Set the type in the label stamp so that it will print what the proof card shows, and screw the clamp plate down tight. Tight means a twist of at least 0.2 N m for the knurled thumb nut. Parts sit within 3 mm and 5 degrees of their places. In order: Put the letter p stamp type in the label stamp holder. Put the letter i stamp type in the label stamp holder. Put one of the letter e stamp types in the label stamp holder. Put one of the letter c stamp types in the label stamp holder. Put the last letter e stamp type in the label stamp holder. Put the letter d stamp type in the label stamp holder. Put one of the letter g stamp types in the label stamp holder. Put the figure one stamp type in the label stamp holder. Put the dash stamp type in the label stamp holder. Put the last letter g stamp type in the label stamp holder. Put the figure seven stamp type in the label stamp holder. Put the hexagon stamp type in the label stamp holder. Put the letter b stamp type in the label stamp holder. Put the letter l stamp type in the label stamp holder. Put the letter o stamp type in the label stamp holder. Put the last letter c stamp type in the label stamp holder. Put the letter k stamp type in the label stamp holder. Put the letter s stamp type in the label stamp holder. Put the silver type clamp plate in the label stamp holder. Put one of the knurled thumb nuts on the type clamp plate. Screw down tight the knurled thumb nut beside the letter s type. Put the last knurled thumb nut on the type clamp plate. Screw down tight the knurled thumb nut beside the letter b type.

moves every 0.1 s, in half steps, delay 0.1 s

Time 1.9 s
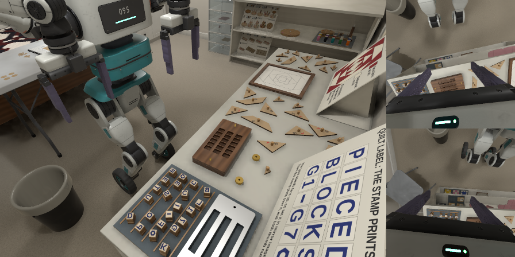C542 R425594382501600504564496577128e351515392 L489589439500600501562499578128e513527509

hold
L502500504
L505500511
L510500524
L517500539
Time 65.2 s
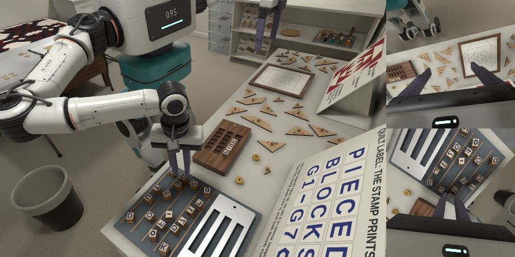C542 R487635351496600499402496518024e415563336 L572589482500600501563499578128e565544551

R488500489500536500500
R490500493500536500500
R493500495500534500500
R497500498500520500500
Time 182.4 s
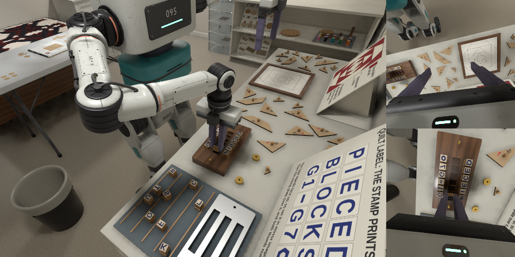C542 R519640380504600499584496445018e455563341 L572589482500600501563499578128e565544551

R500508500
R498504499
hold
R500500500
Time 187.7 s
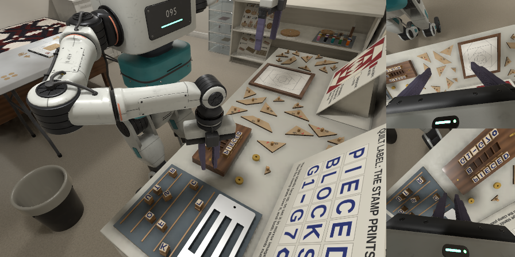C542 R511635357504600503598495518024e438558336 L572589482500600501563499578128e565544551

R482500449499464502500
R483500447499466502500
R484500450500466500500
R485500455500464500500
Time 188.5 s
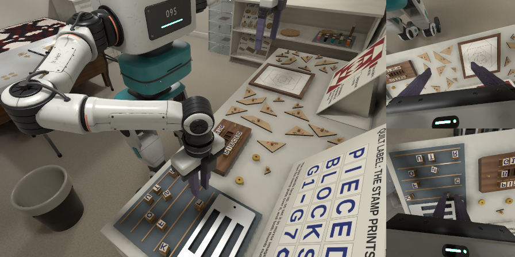C542 R504635337502600504575495566024e428557335 L572589482500600501563499578128e565544551

R494506484499472502500
R497512490500480500500
R497518493500490500500
R498524499
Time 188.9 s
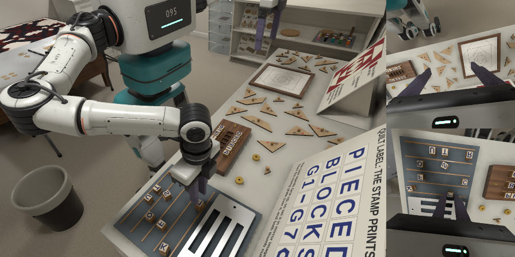C542 R502637334501600505561496579024e427557335 L572589482500600501563499578128e565544551

R502528501
R500530500
R500528500
R500526500
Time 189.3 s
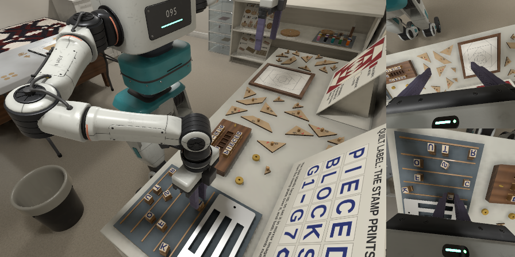C542 R502643334501600505560496580024e428559335 L572589482500600501563499578128e565544551

R500520500
R500514500
hold
hold
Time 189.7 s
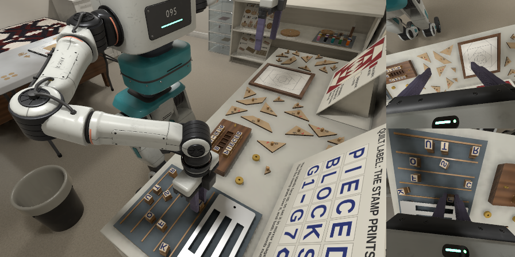C542 R502647334501600505560496580024e428561335 L572589482500600501563499578128e565544551

hold
R500500500500500500486
hold
hold
hold
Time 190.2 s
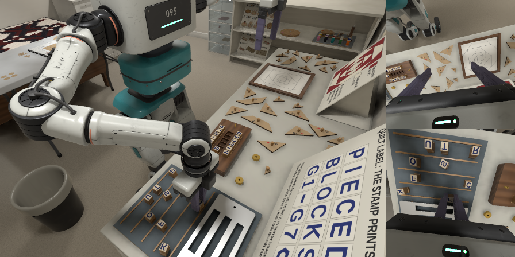C542 R502647334501600505560496580018e428561335 L572589482500600501563499578128e565544551

hold
R500500500500500500492
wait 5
R502486501
R502470501e500482497
R502454501
R502446501500502500500
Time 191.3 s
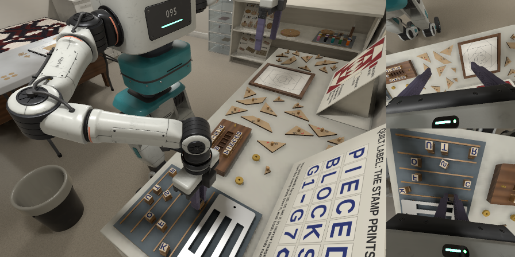C542 R502644334501600504560496580018e428559335 L572589482500600502563499578128e565544551

R501452506500508500500
R502466511502516501500
R506480516500524500500
R510494524500530500500
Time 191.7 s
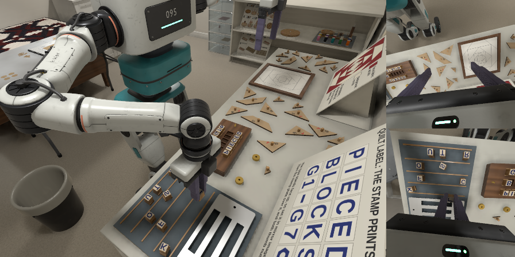C542 R503633336502600504567496574018e428555334 L572589482500600501563499578128e565544551

R511500532500534500500
R514500539500536500500
R516500543500534500500
R517502549502534501500
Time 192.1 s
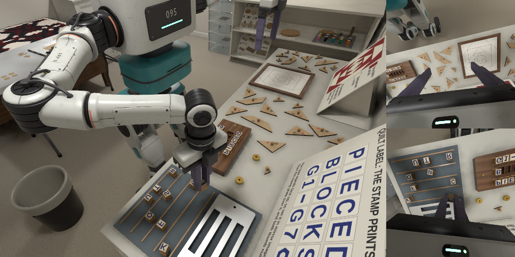C542 R506633343503600503584496554018e431556335 L572589482500600501563499578128e565544551

R518502551502534501500
R519502553501534498500
R520500555501536498500
R519500560500536500500e535498505
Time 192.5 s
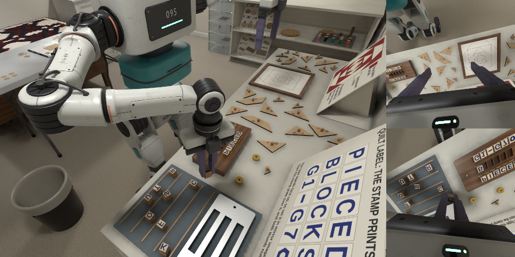C542 R510633353503600503594496533018e436557335 L572589482500600501563499578128e565544551

R521500561500534500500
R522498559500534500500
R520498558503536500500
R520500555501536498500
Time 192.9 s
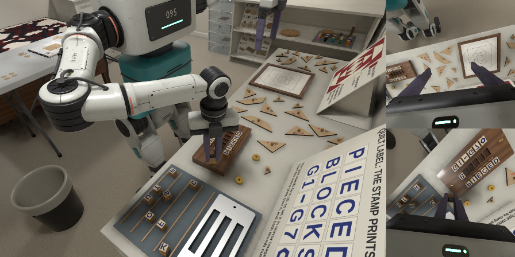C542 R515633366504600502600496506018e444557337 L572589482500600502563499578128e565545551

R518500554500534500500
R518498551500534500500
R517500546500534500500
R516502540500534500500
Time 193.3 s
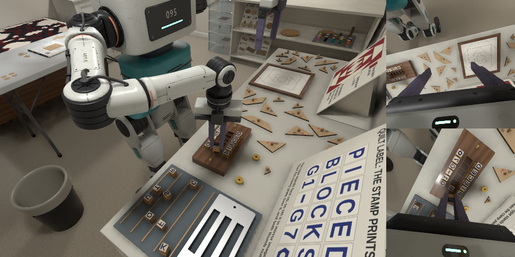C542 R520633379504600500597496476018e455559340 L572589482500600501563499578128e565545551

R513502534501536498500
R511502527501534498500
R508502520500526500500
R505506511500520500500
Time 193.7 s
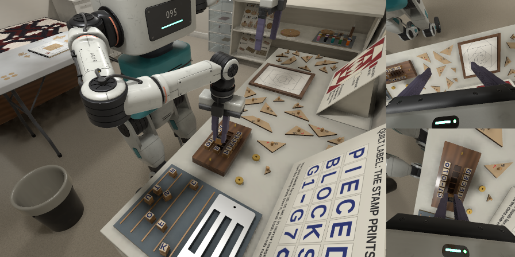C542 R522633385505600500589496454018e459560342 L572589482500600501563499578128e565545551

R501512506
R500516503
R500520500500500500500
R501522498
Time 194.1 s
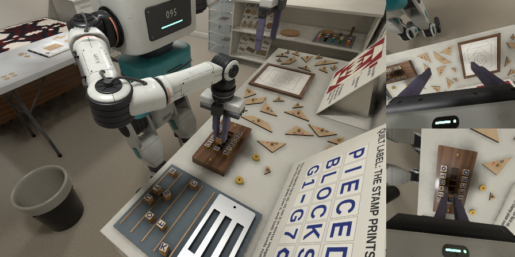C542 R523635386505600499584496446018e460562343 L572589482500600501563499578128e565545551

R500520500
R500518500
R500514500
R500510500
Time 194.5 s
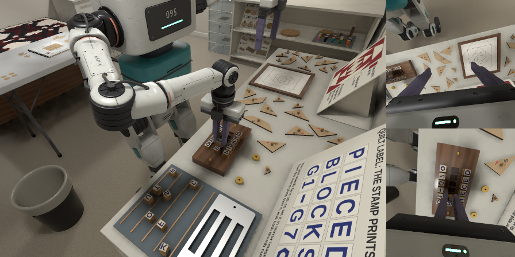C542 R523640386505600499584496446018e460564343 L572589482500600501563499578128e565545551

hold
hold
hold
R500500497
R501502496
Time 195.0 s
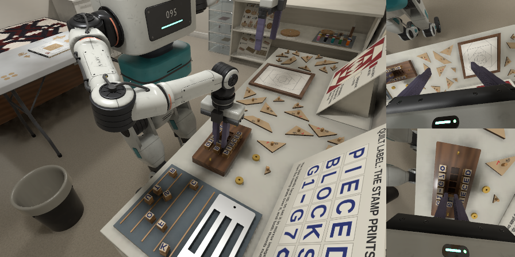C542 R523641386505600499584496446018e460564344 L572589482500600501563499578128e565545551

R500506497
R500508500
hold
R500502500
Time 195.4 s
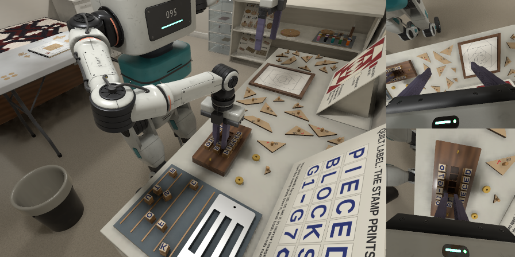C542 R523642386505600499584496446018e460565344 L572589482500600501563499578128e565545551

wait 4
R499500502
hold
hold
R499502502
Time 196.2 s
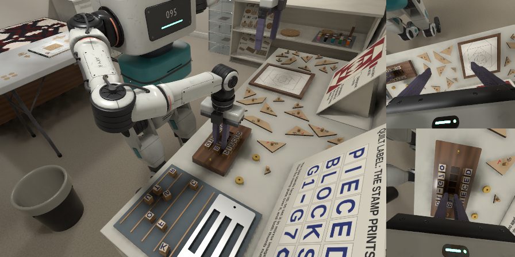C542 R523643386505600499584496446018e460565344 L572589482500600501563499578128e565545551

R500506503
R499508502
R500506500
hold
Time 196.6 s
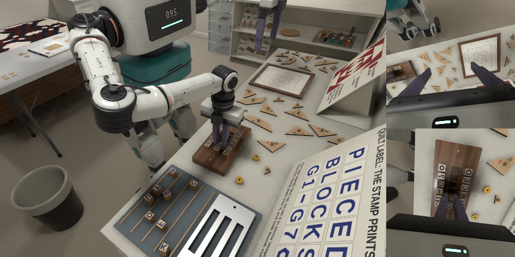C542 R523644386505600499584495446018e460565344 L572589482500600501563499578128e565545551

hold
hold
R500500500500502500514
R500500500500502500506
hold
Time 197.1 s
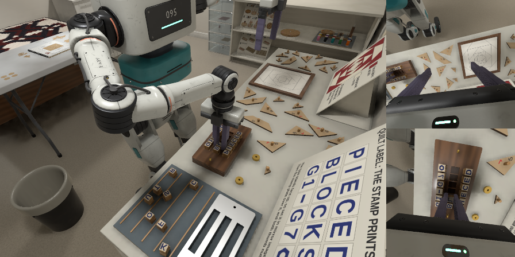C542 R523644386505600499584496445018e460566344 L572589482500600501563499578128e565545551

hold
hold
hold
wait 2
R500492500
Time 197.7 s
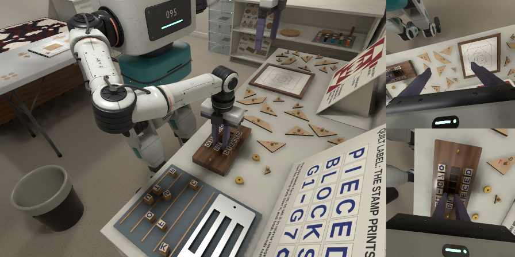C542 R523644386505600499584496445024e460566344 L572589482500600501563499578128e565545551

R500480500
R500470500
R500466500e501476496
R496470495
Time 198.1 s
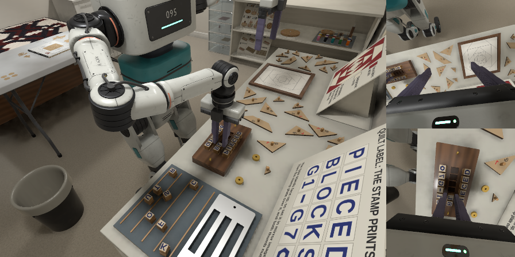C542 R523639386505600499584496445024e460564343 L572589482500600501563499578128e565545551

R491476489
R482488477
R472498466
R462500456
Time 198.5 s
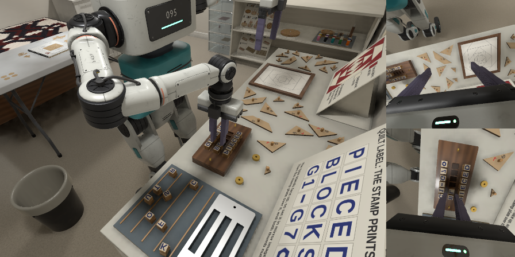C542 R520635382505600499583495445024e457560341 L572589482500600501563499578128e565545551

R455500449
R450500443500502500500
R444502437
R442500430
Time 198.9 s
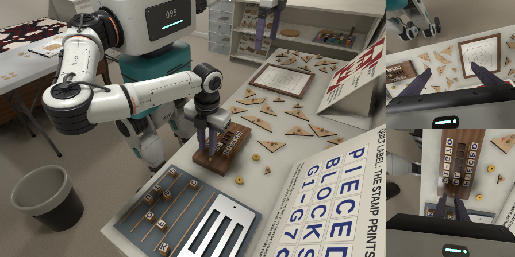C542 R509635370505600499583495444024e443559337 L572589482500600501563499578128e565545551

R441500424
R437498422500502503500
R436496424
R438498425499502502500
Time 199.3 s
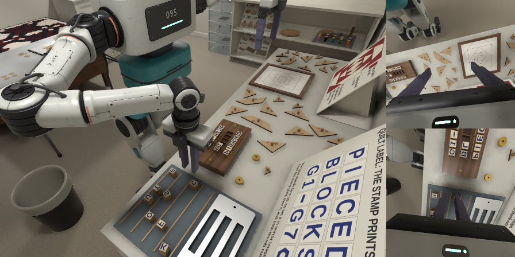C542 R495635354505600500583496444024e424558335 L572589482500600501563499578128e565545551

R438500425
R440500429
R442502433500502500500
R448502439
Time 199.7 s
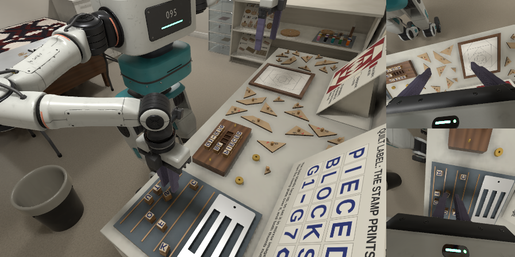C542 R482634337505600499582496443024e407556337 L572589482500600501563499578128e565545551

R453500448
R462500456
R469502464499502502500
R480506473
